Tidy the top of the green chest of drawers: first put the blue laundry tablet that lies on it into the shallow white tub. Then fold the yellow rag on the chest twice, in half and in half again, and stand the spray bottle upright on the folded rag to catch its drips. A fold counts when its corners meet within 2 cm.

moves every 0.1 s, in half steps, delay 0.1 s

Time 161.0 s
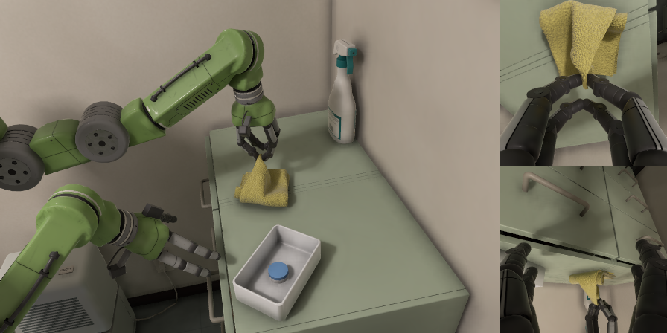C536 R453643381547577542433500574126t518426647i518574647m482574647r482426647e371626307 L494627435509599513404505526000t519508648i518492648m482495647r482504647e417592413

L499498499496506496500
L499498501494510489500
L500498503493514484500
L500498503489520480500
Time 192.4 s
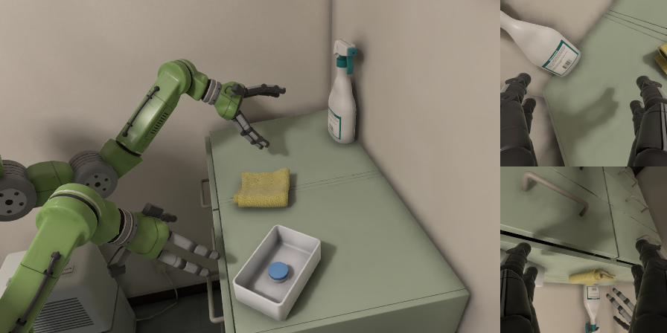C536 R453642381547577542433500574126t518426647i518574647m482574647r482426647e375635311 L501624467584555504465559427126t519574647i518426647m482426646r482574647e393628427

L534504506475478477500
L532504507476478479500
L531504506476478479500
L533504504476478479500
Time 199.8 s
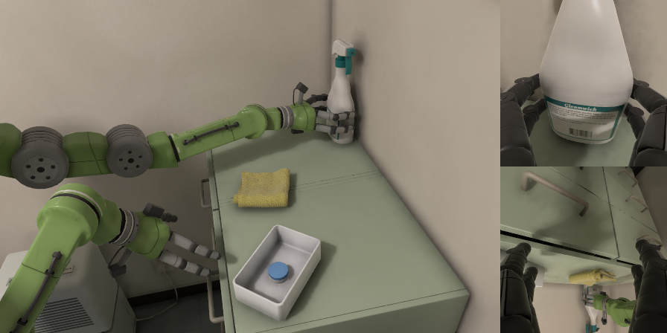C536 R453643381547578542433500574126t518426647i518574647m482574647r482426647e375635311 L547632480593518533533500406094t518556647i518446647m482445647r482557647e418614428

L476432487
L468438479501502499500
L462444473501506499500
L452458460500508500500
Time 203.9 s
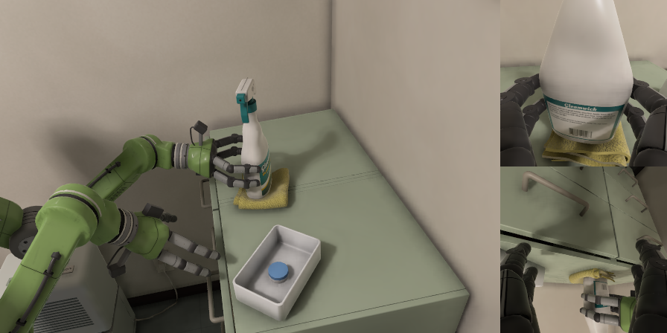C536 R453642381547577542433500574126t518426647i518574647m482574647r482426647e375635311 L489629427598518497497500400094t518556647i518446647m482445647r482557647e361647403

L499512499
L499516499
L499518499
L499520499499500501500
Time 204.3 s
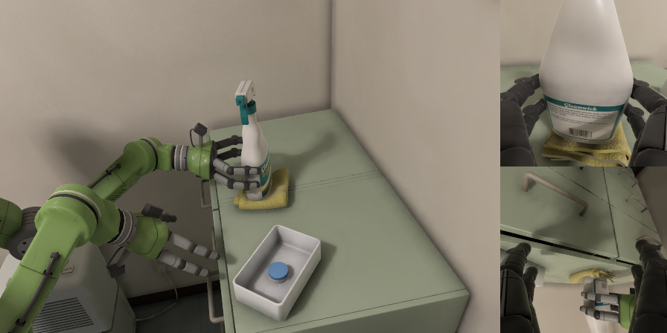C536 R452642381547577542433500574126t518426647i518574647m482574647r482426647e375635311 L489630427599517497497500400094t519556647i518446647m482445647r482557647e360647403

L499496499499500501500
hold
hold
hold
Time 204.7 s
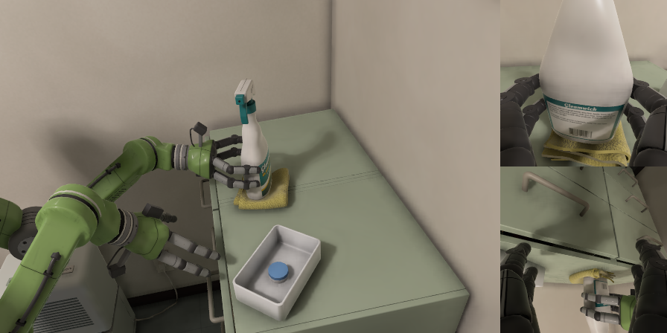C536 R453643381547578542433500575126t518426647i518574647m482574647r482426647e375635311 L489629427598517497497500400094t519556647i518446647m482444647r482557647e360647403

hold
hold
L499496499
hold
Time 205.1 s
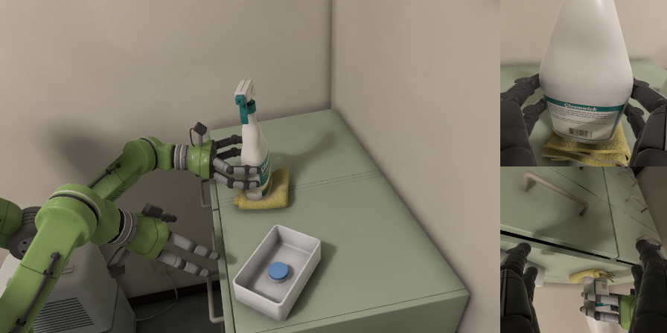C536 R452642381547577542433500575126t518426647i518574647m482574647r482426647e375635311 L489629427598517497497500400094t519556647i518446647m482444647r482557647e360647403

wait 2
L499498499t500479500i500531498m500532498r500470499
Lt500497501i500505501m500506501r500495501
Lt500501500i500499500m500499500r500501500
Lt500501500i500499500m500499500r500501500
Lt500501500i500499500m500499500r500501500
Lt500502500i500498500m500498500r500502500
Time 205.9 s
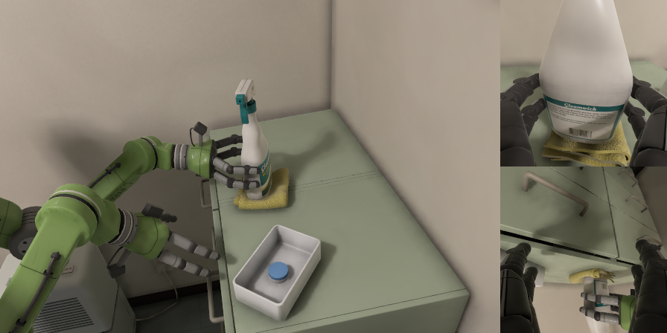C536 R453642381547577542433500575126t518426647i518574647m482574647r482426647e375635311 L489629427598517497497500400100t519558647i518443647m482442647r482559647e360647403

Lt500508499i500493500m500493500r500508500
Lt500511500i500487500m500488500r500513500
Lt500512500i500487500m500488500r500511500
Lt500506500
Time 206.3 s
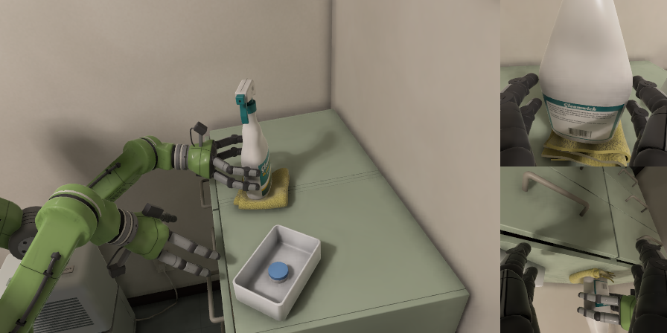C536 R453642381547577542433500575126t518426647i518574647m482574647r482426647e375635311 L489629427598517497497500400120t519569647i518432647m482432647r482571647e360647403

Lt500503500r500501500
hold
hold
hold
Lt500499500
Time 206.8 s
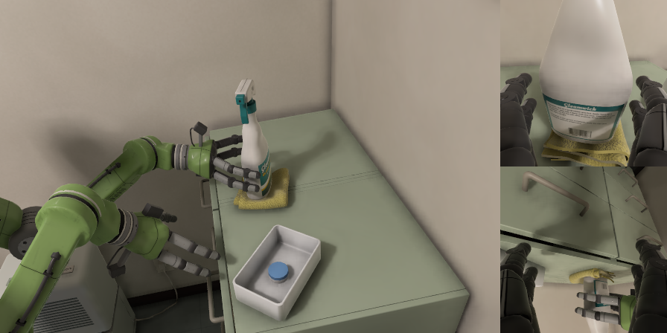C536 R453642381547577542433500574126t518426647i518574647m482574647r482426647e375635311 L489629427598517497497500400126t519573647i518427647m482427647r482573647e360647403

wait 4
L500500500
hold
hold
hold
L493500499
L486500497
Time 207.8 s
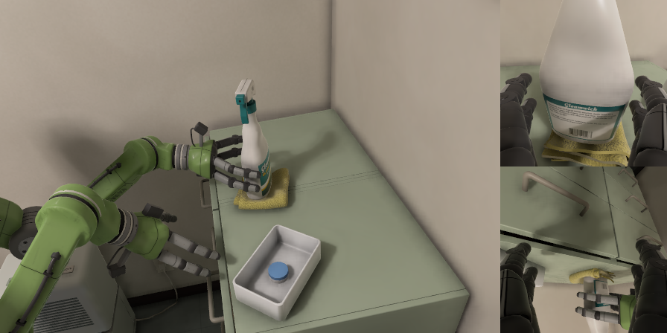C536 R453642381547577542433500574126t518426647i518574647m482574647r482426647e375635311 L489629427598517497497500400126t519573647i518427647m482427647r482573647e361647403

L472498497
L459492498
L443488500
L435484500
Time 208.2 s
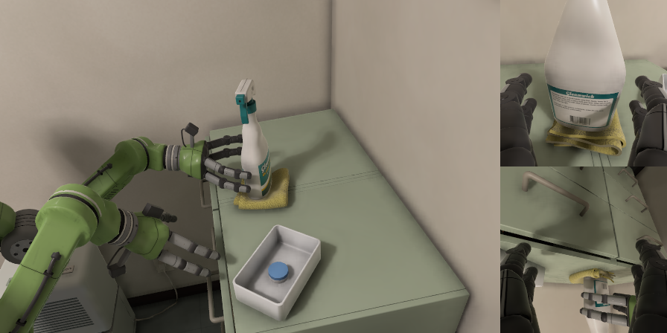C536 R453642381547577542433500574126t518426647i518574647m482574647r482426647e375635311 L483629427598517497497500400126t519573647i518427647m482427647r482573647e356647401

L426482500
L424478500
Re500498500 L426478500e458504474
L499498499e503502500
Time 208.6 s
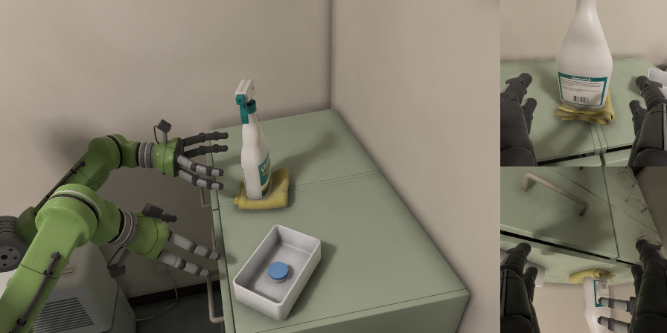C536 R453642381547577542433500574126t518426647i518574647m482574647r482426647e375635311 L468625427598517497497500400126t519573647i518427647m482427647r482573647e346647396

Le518500513
hold
hold
hold
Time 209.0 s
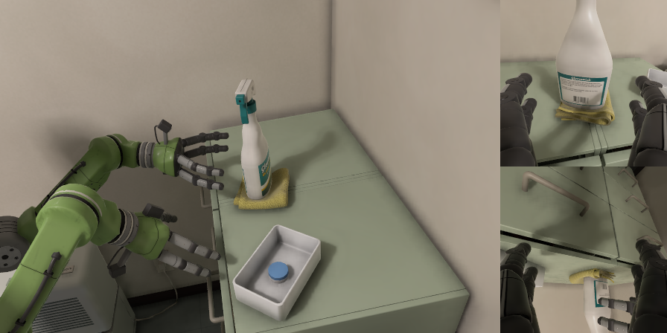C536 R453643381547578542433500574126t518426647i518574647m482574647r482426647e375635310 L470626427598517497497500400126t519573647i518427647m482427647r482573647e346647397

hold
L496496504
L494492514
L489482525
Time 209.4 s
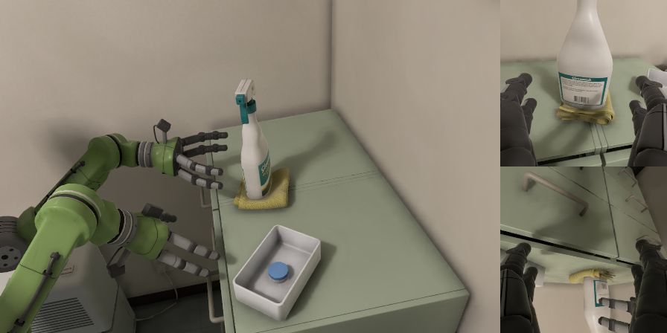C536 R452642381547577542433500574126t518426647i518574647m482574647r482426647e375635310 L469625428598517497497500400126t519573647i518427647m482427647r482573647e346647397

L484474535
L481466547
L478464555
L476462558
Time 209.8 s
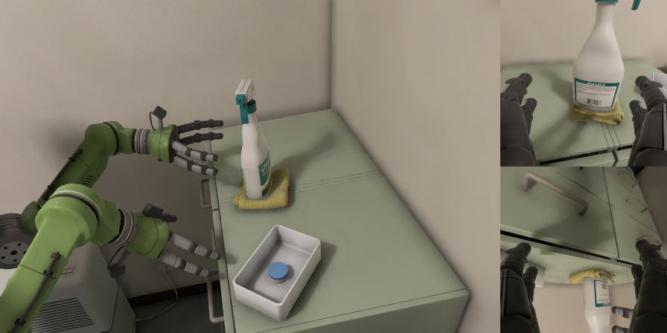C536 R453642381547577542433500574126t518426647i518574647m482574647r482426647e375635310 L466620436598517497497500400126t519573647i518427647m482427647r482573647e349646398

L477462556
L479464549
L481470544
L486478531
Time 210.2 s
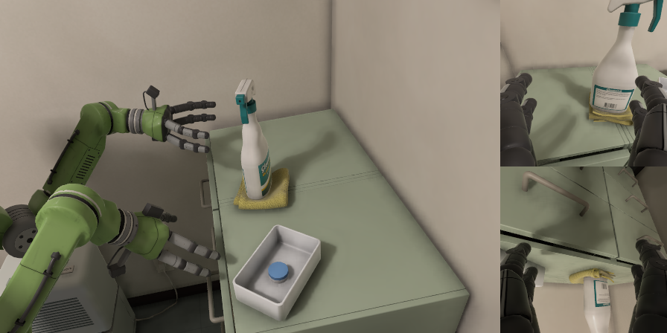C536 R453642381547577542433500574126t518426647i518574647m482574647r482426647e375635310 L462613448598517497497500400126t519573647i518427647m482427647r482573647e355644403

L491486520
L496492507
hold
hold
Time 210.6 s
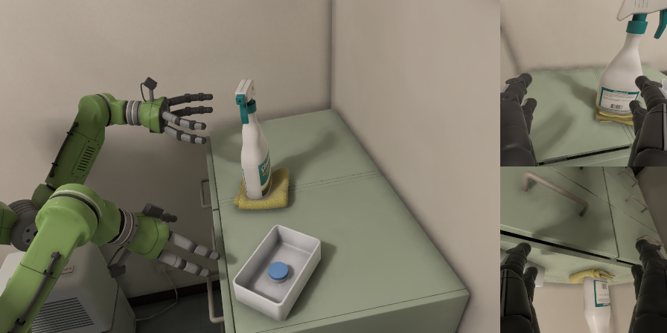C536 R453642381547577542433500574126t518426647i518574647m482574647r482426647e375635310 L461611452598517497497500400126t519573647i518427647m482427647r482573647e357643406

hold
hold
hold
hold
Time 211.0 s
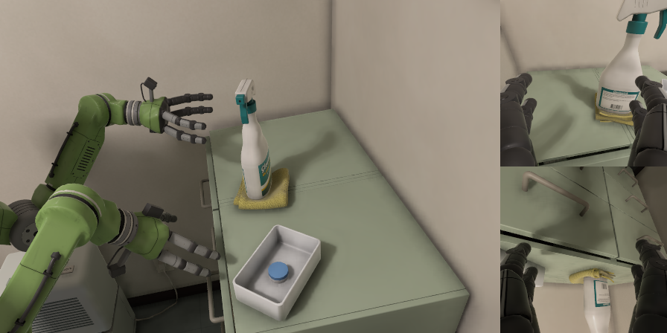C536 R453642381547577542433500574126t518426647i518574647m482574647r482426647e375635310 L461611451598517497497500400126t519573647i518427647m482427647r482573647e357643406

hold
hold
hold
hold
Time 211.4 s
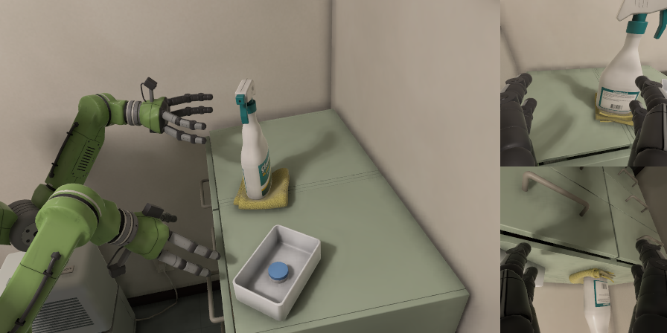C536 R453642381547577542433500574126t518426647i518574647m482574647r482426647e375635310 L461611451598517497497500400126t519573647i518427647m482427647r482573647e357643406

done
